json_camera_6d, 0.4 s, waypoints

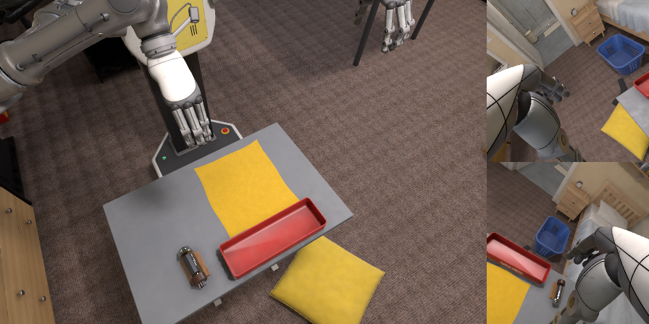R -106 -91 645, 4 54 84, 43 75 -50, 96, tips 9 -5 134, 25 107 136, 6 108 135, -11 108 131. L 298 -301 700, 4 54 84, -48 -73 49, 96, tips 9 5 134, 25 -107 136, 6 -108 135, -11 -108 131. Base. Camera 891, -4 -54 -84
{"right": {"position": [-0.106, -0.091, 0.645], "rotation": [0.903, -0.379, 0.200, 0.427, 0.754, -0.499], "gripper": 0.096, "thumb": [0.009, -0.005, 0.134], "index": [0.025, 0.107, 0.136], "middle": [0.006, 0.108, 0.135], "ring": [-0.011, 0.108, 0.131]}, "left": {"position": [0.298, -0.301, 0.700], "rotation": [-0.878, 0.421, -0.226, -0.476, -0.731, 0.489], "gripper": 0.096, "thumb": [0.009, 0.005, 0.134], "index": [0.025, -0.107, 0.136], "middle": [0.006, -0.108, 0.135], "ring": [-0.011, -0.108, 0.131]}, "base": [0.000, 0.000, 0.000]}

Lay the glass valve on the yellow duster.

{"right": {"position": [-0.115, -0.033, 0.670], "rotation": [0.985, -0.164, 0.061, 0.171, 0.828, -0.534], "gripper": 0.068, "thumb": [0.012, 0.009, 0.134], "index": [0.025, 0.094, 0.135], "middle": [0.006, 0.095, 0.135], "ring": [-0.011, 0.094, 0.131]}, "left": {"position": [0.268, -0.261, 0.758], "rotation": [-0.891, 0.402, -0.212, -0.452, -0.743, 0.493], "gripper": 0.068, "thumb": [0.012, -0.009, 0.134], "index": [0.025, -0.094, 0.135], "middle": [0.006, -0.093, 0.135], "ring": [-0.011, -0.094, 0.131]}, "base": [0.000, 0.000, 0.000]}
